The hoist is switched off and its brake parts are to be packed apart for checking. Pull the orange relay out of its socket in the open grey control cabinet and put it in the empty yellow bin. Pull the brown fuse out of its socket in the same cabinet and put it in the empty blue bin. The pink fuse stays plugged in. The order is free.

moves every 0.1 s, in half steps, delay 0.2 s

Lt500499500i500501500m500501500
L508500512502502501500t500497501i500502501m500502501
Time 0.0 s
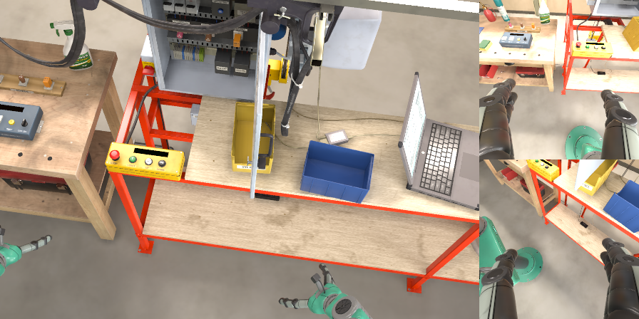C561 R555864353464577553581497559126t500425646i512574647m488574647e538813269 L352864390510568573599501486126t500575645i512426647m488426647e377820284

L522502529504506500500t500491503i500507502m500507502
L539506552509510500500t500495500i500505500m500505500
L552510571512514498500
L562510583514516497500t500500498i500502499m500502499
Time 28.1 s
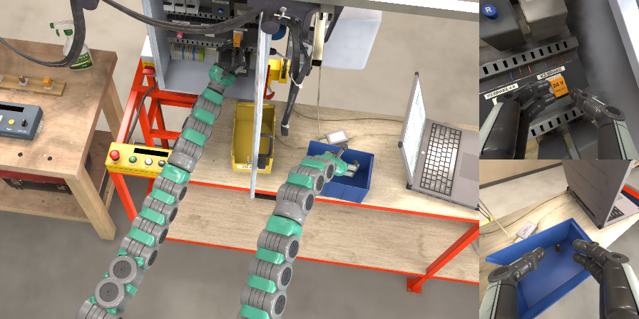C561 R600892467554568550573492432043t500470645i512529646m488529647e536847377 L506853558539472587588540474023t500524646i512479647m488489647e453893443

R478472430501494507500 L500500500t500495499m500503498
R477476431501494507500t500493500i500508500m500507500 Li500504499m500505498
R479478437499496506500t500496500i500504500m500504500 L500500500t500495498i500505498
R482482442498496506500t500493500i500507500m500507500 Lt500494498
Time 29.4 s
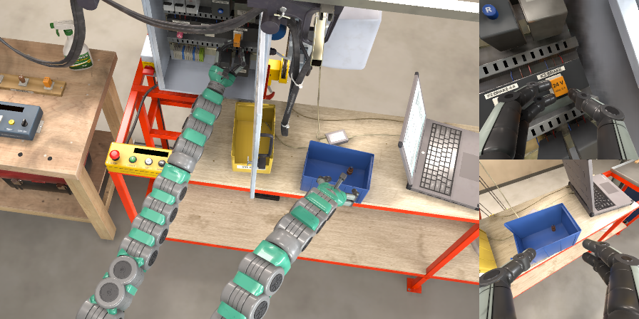C561 R591882439543570557580499440072t500455645i512543646m488544647e522823350 L506853558539472587588540474020t500522645i512481647m488489646e453893442

Lt500487496i500511497m500510496
Lm500510496
Lt500486495i500511496
Lm500510496
Lt500486495i500512496
Lt500485495m500511496
hold
L503498497t500484494
L501500494i500513495m500512495
L500500491t500483494i500514495
L498498488t500483493i500516494m500514494
R500500500 L502496490t500490497i500511497m500510496
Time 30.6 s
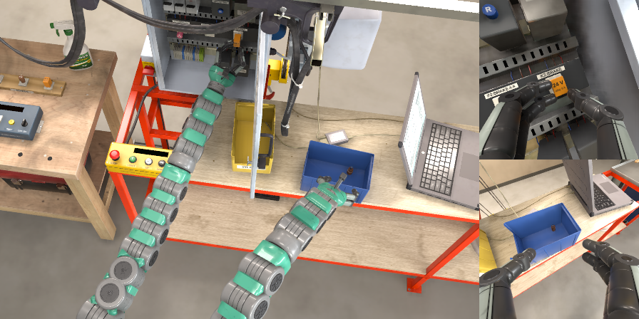C561 R591882439543570557580499440072t500455645i512543646m488544647e522823350 L506854558539472587588540474018t500520645i512481647m488490646e454891441

L501496487i500511496m500511495
L503496484t500488495
L505500485t500498499i500502499m500508496
hold
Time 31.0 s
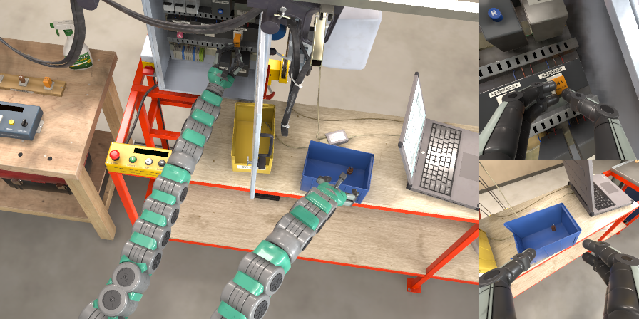C561 R591882439543570557580499440072t500455645i512544646m488544647e522823350 L505853556539471587588540474000t500509641i512491644m488494645e454885437

Lt500498500i500502500m500507498
R500500500 L499502502t500510505i500492504m500494503
Lt500505505i500497504m500497503
L500500500
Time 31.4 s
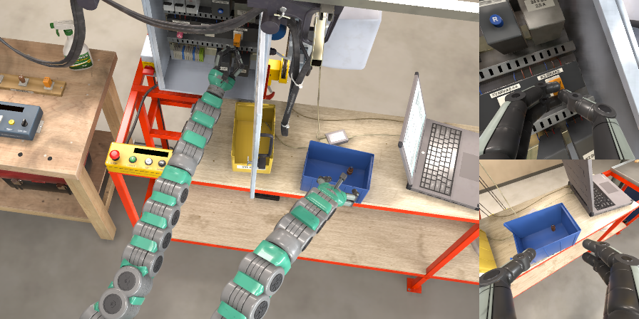C561 R591882438543570557580499440072t500455645i512543646m488544647e522823350 L506853554540472587588540474000t500506640i512494642m488499643e455883435

Lt500499502i500502502
Li500501501m500498501
Lt500506500i500493500m500488500
R500500500 Lt500512500i500487500m500482500
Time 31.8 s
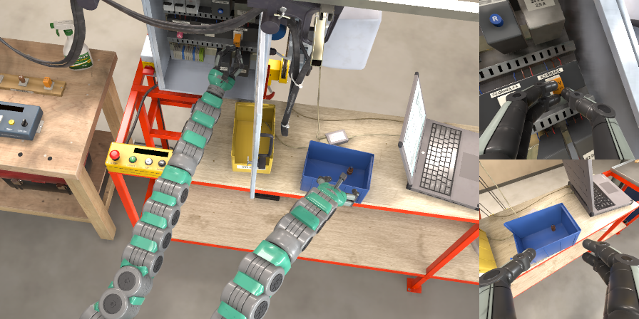C561 R591882439543570557580499440072t500455645i512543646m488544647e522823350 L506853554539472587588540474002t500512645i512490647m488495646e455883435

Lt500517500i500482500m500480500
Lt500515500i500484500m500483500
hold
hold
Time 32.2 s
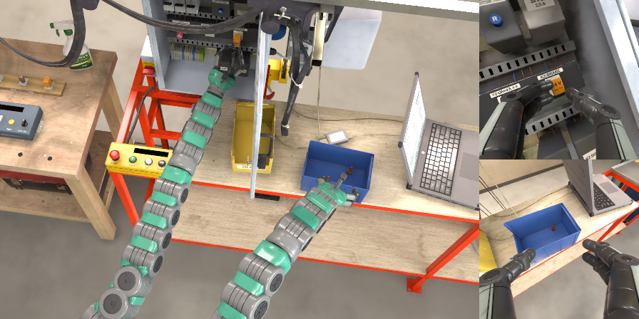C561 R591882439543570557580499440072t500455645i512544646m488544647e522823350 L506853554539472587588540474023t500521646i512481647m488481646e455883435

hold
hold
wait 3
L501496503502500501500
L503494508501500503500
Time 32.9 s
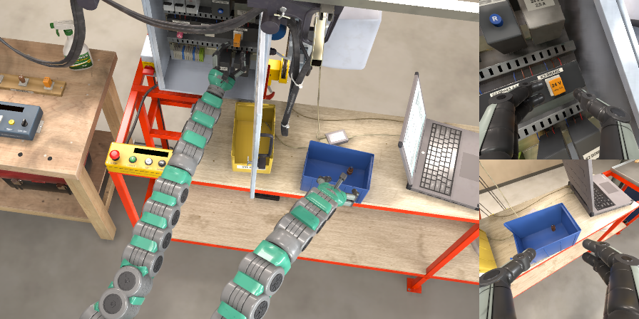C561 R591882439543570557580499440072t500455645i512543646m488544647e522823350 L506853554539472587588540474043t500531645i512470647m488470646e455883435

L504494511501500503500
L502494510503500503500
R500500500 L502498510
L502502512
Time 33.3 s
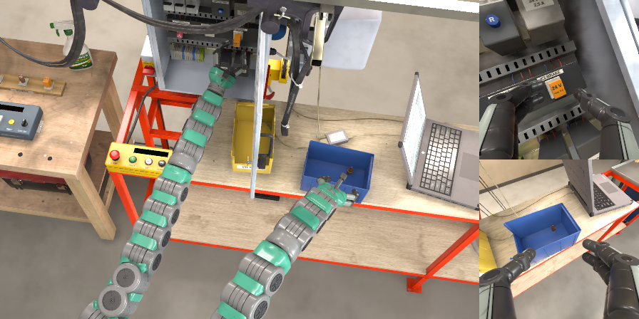C561 R591882439543570557580499440072t500455645i512543646m488544647e522823350 L507852555540472587587542474043t500531645i512470647m488470646e455885437

L500504509500502500500
L499510506
L497502503
L497504503e491516511
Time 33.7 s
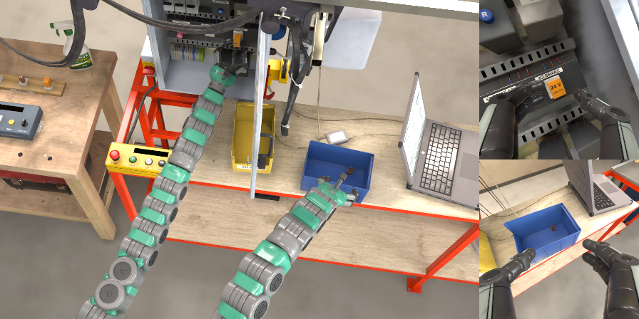C561 R591882438543570557580499440072t500455645i512544646m488544647e522823350 L507853557540472587586543474043t500531645i512470647m488470646e453890441

R500500500 L497502501498500499500e492514509
L500500500
hold
hold
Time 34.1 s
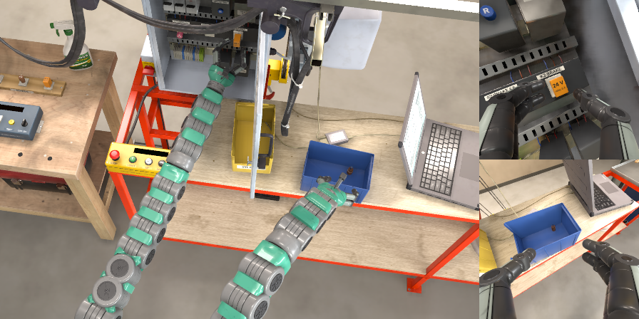C561 R591882439543570557580499440072t500455645i512544646m488544647e522823350 L506853558540472587587542473043t500531645i512470647m488470646e452893443

hold
Lt500495500i500505500m500505500
hold
Lt500495500i500505500
Lt500495500i500505500m500505500
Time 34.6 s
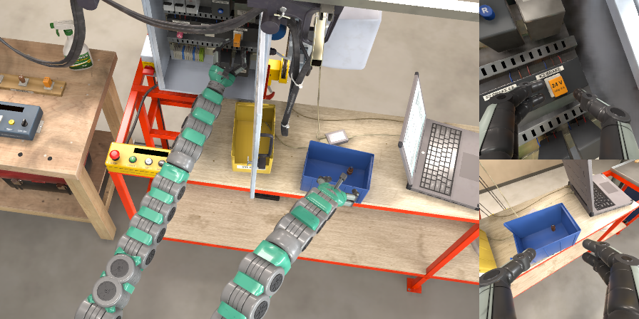C561 R591882438543570557580499440072t500455645i512544646m488544647e522823350 L506853558540472587587542473042t500530645i512471647m488471646e452892443

Lt500495500i500505500m500504500
Lt500495500i500505500m500504500
Lt500495500i500505500m500504500
Lt500499500i500500499m500504500
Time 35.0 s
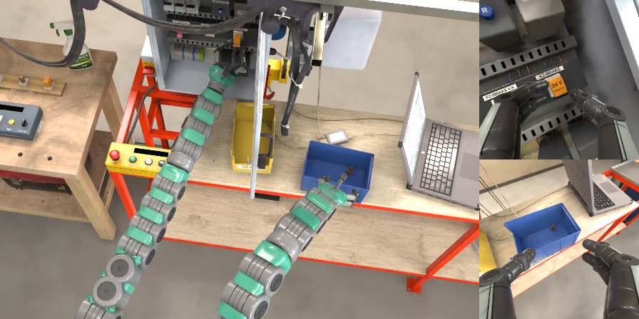C561 R591882438543570557580499440072t500455645i512544646m488544647e522823350 L506854558540472587587542473029t500523645i512477647m488477646e452892443

Lm500504501
Li500500499m500504500
Lm500505500
Li500500501m500506500
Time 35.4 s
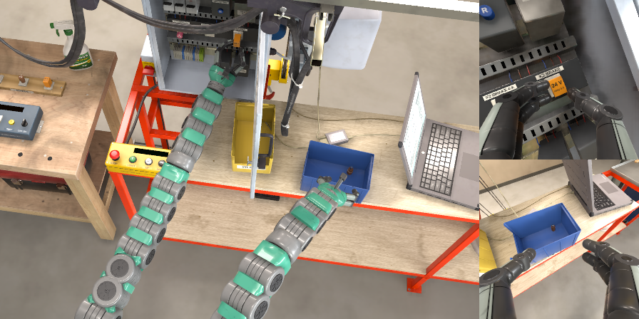C561 R591882438543570557580499440072t500455645i512544646m488544647e522823350 L506854558540472587587542473025t500522646i512477647m488481647e452893443

Lm500505500
Lm500505500
Lt500496499i500503499m500503499
Lt500489497i500508498m500507497
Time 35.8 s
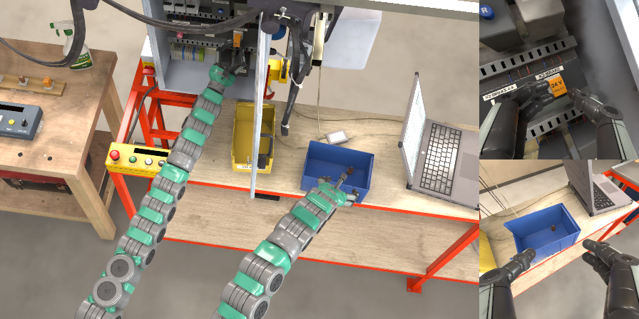C561 R591882438543570557580499440072t500455645i512544646m488544647e522823350 L506853558540472587587542473023t500522646i512477647m488487647e452893443

Lt500484494i500512496m500511495
Lt500482493i500513496m500513494
Li500513495m500514494
Lt500481492i500515495m500515494
L501500498e504488495
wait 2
L503494497t500483492i500516494m500515493
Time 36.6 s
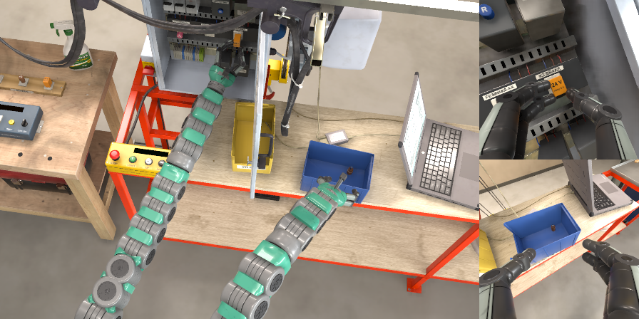C561 R591882438543570557580499440072t500455645i512544646m488544647e522823350 L506854558540472587587542473018t500519645i512479646m488488646e452892443

R500500500 Lt500483492i500516494m500516492
L503494497i500517494m500517492
Lt500483492
hold
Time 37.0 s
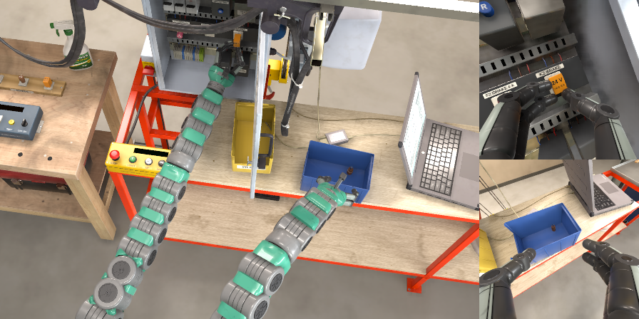C561 R591882439543570557580499440072t500455645i512544646m488544647e522823350 L506854558540473587586543474009t500512642i512482646m488491646e452891442

L500500500500500500500
hold
hold
R500500500 Lt500483492i500521492m500507497
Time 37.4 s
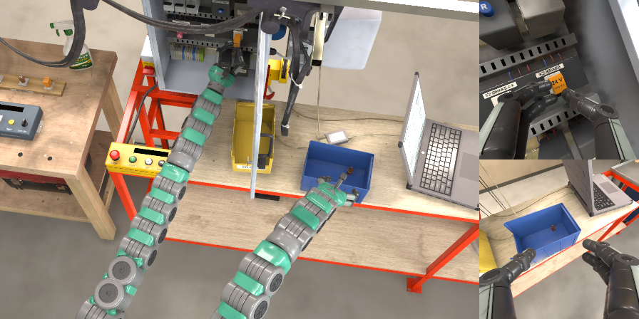C561 R591882439543570557580499440072t500455645i512544646m488544647e522823350 L506855558540472587586543474009t500512642i512481646m488491646e453891442

L500500500
hold
hold
Li500523492m500506497
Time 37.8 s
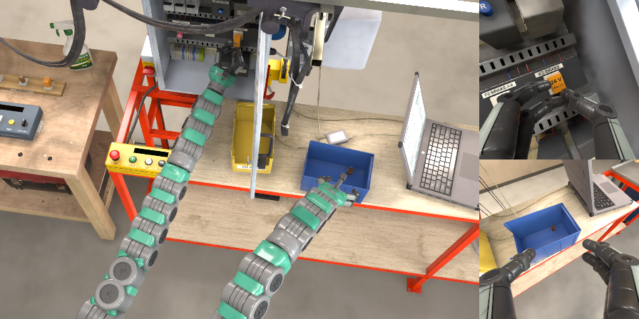C561 R591882439543570557580499440072t500455645i512544646m488544647e522823350 L506855558540472587587542473002t500510642i512480646m488503641e453891442

hold
Lt500490495i500513496m500503498
Lt500499500i500501500m500500499
Lt500501500i500499500m500499500
Lt500502500i500498500m500498500
Lt500502500i500498500m500498500
Lt500503500i500498500m500497500
Lt500512502i500492500m500485503
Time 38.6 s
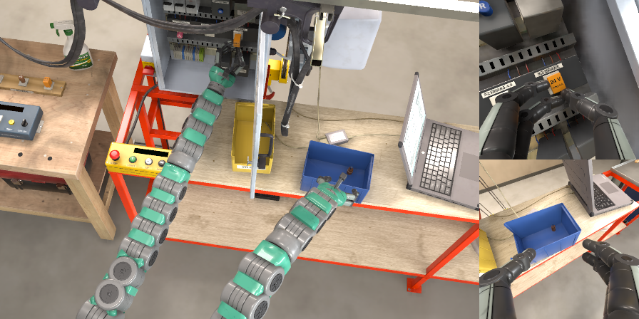C561 R591882439543570557580499440072t500455645i512544646m488544647e522823350 L506855558540472587587543473005t500511642i512478647m488501641e453891442

Lt500522502i500487500m500477504
Lt500530502i500483500m500471505
Lt500520501i500485500m500474503
Lt500509501i500492500m500481502
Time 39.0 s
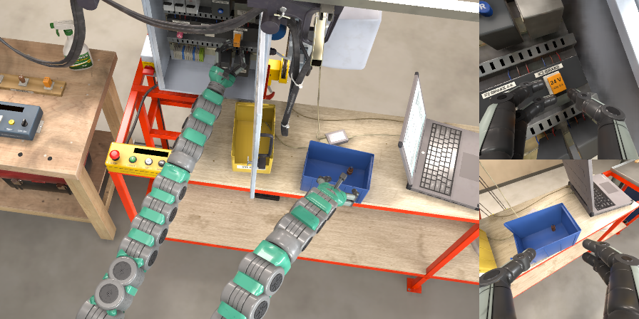C561 R591882439543570557580499440072t500455645i512544646m488544647e522823350 L506855558540473587586543474031t500526644i512469647m488486644e453891442

Li500498499m500489500
L500500500i500502500
Li500503500
hold
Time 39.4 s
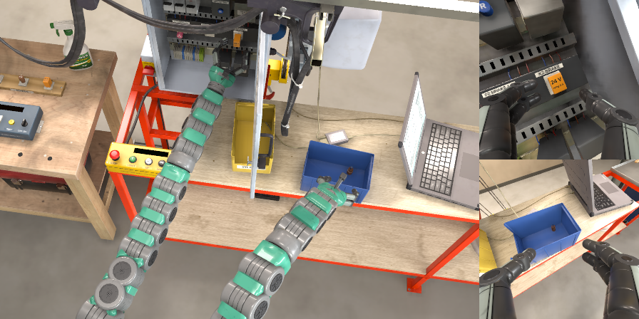C561 R591882439543570557580499440072t500455645i512544646m488544647e522823350 L506855558540473587587543474062t500540645i512459646m488464647e453891442

Lm500499500
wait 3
L500500500503500503500
L500500500505498509500
L500500500508494517500
L503500499511492524500
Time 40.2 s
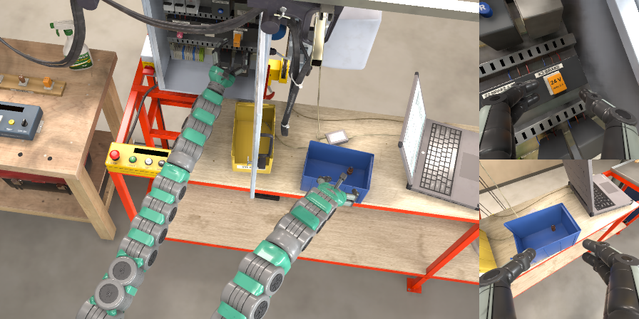C561 R591882439543570557580499440072t500455645i512544646m488544647e522823350 L506855558541472587586544474061t500540646i512461647m488462646e453891442

L502500501514490532500
L500498500517488540500
L501498498520486545500
L503496497524484550500
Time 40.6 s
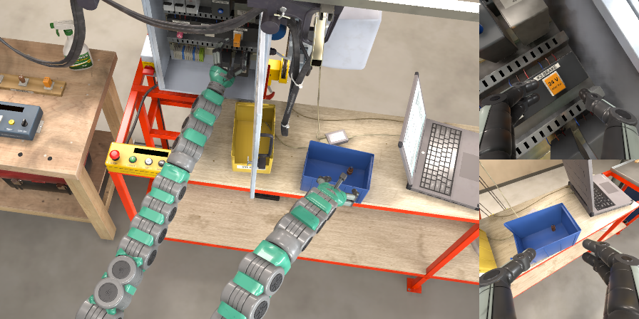C561 R591882439543570557580499440072t500455645i512544646m488544647e522823350 L506855558540473587577562484061t500540646i512461647m488462646e452892442

L500500500526482557500
L500502500528482562500
L504494495529480565500
L499500502532478568500
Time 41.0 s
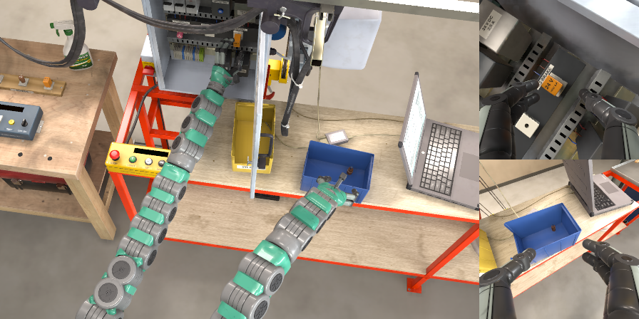C561 R591882439543570557580499440072t500455645i512544646m488544647e522823350 L507854558541473587548588505061t500540646i512461647m488462646e452891442

L502500501533478571500
L500498500533478571500
L501494498533478571500
L500496500534478572500
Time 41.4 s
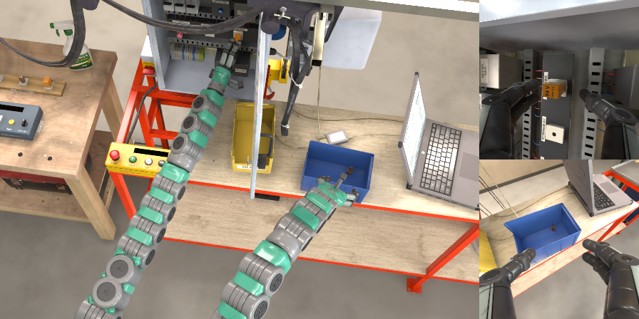C561 R591882438543570557580499440072t500455645i512544646m488544647e522823350 L507854558540473588498595530061t500540646i512461647m488462646e452891442

L501496498533478571500
L501498498532478568500
L501496498529478565500e504504500
L497498501528480562500e504504500
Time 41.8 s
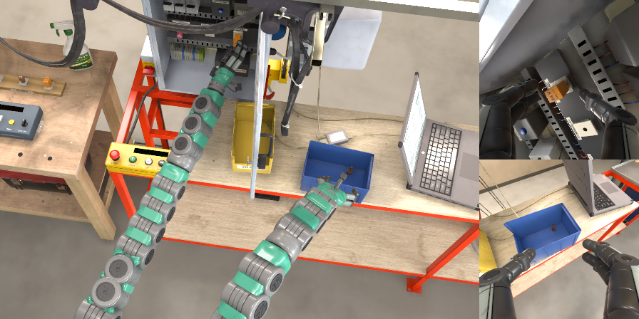C561 R591882439543570557580499440072t500455645i512544646m488544647e522823350 L507853558540473588447571546061t500540646i512461647m488462646e452890442

L501494498526482557500e504502500
L495496502523482552500e499504502
L501498498521486546500e502504501
L497496501517486540500e500504500
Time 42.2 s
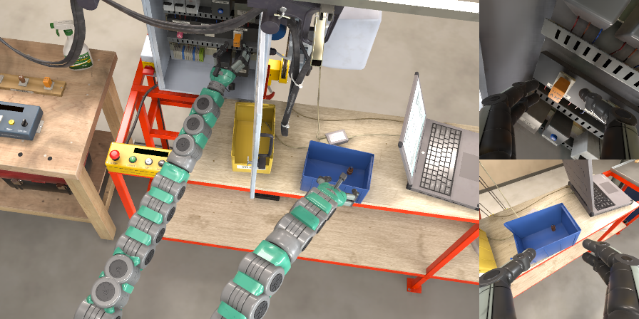C561 R591882439543570557580499440072t500455645i512544646m488544647e522823350 L506853558539472588417532547061t500540646i512461647m488462646e452890442

L498496499514488534500e500502500
L501498498510492526500e502502501
L497498501507494518500e499504502
L498498499504496511500e499504502
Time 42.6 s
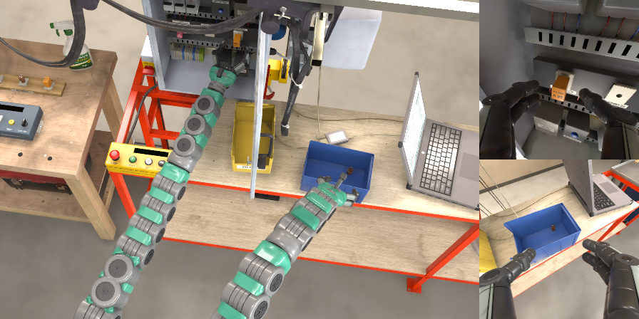C561 R591882439543570557580499440072t500455645i512544646m488544647e522823350 L507852557539472588409502541061t500540646i512461647m488462646e452890442

Le502504501
L500500500
hold
hold
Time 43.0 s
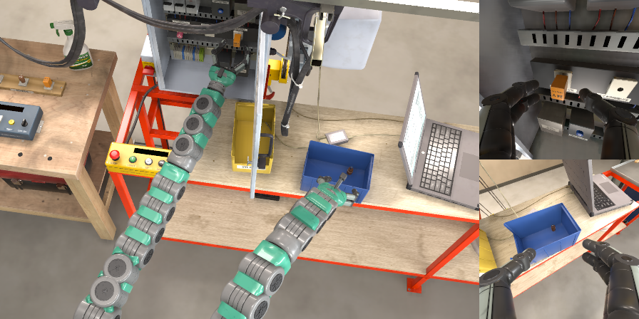C561 R591882439543570557580499440072t500455645i512544646m488544647e522823350 L506852557538472588408494538061t500540646i512461647m488462646e452890442

Lt500495500i500505500m500505500
hold
Lt500495500i500505500m500505500
Lt500495500i500505500m500505500
Lt500495500i500505500m500505500
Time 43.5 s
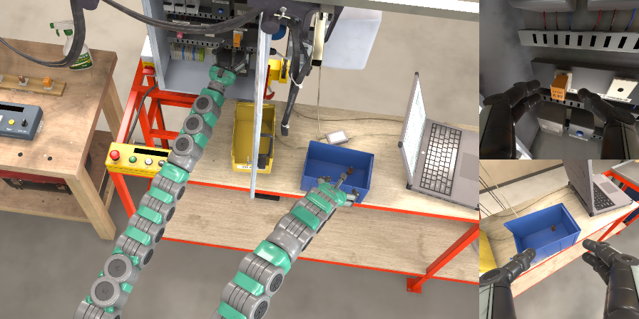C561 R591882439543570557580499440072t500455645i512544646m488544647e522823350 L506852557539472588408494539055t500537646i512464647m488465646e452890442

Lt500495500i500505500m500505500
Lt500495500i500505500m500505500
Lt500494500i500505500m500505500
Lt500494500i500505500m500505500
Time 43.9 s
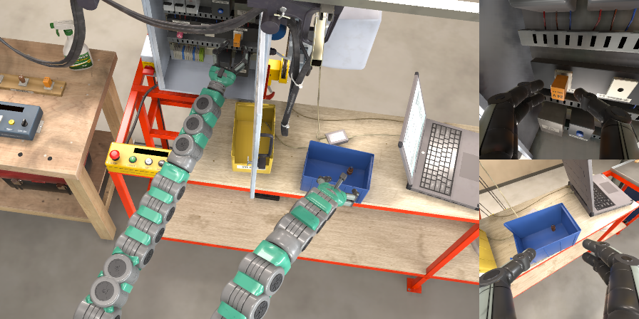C561 R591882439543570557580499440072t500455645i512544646m488544647e522823350 L506852557539472588408494539045t500531646i512469647m488470647e452890442

Lt500494500i500505500m500505500
Lt500494500i500505500m500505500
Lt500494500i500505500m500505500
Lt500494500i500505500m500505500
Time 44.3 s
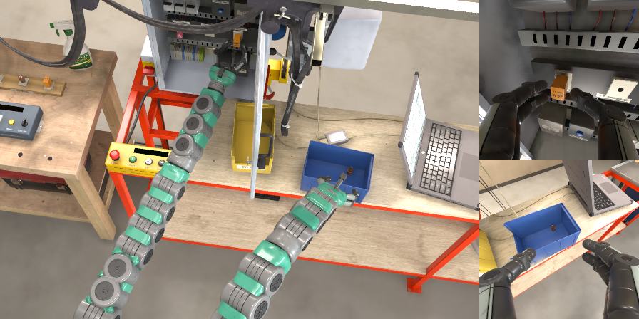C561 R591882439543570557580499440072t500455645i512544646m488544647e522823350 L506852557539472588408494539032t500525646i512475647m488475647e452890442

Lt500494500i500505500m500505500
Lt500494500i500505500m500505500
Lt500497500i500501500m500505500
Lt500500499i500500499m500505500
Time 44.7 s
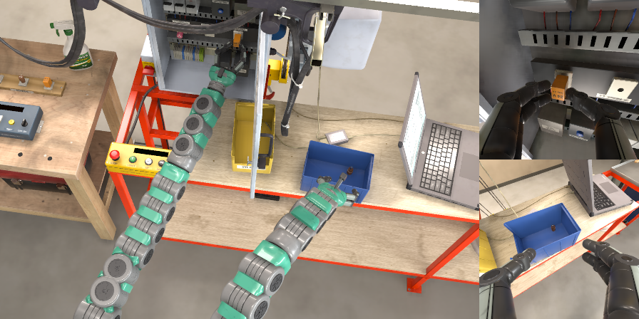C561 R591882439543570557580499440072t500455645i512544646m488544647e522823350 L506852557539472588408494539020t500518646i512480647m488481647e452890442

Lt500497499i500503499m500501500
Lt500493498i500506499m500502499
Lt500492497i500507498m500503498
hold
Lt500492497i500507498m500504498
Li500508498m500504499
Lt500491497
Lt500490496i500509497m500504499
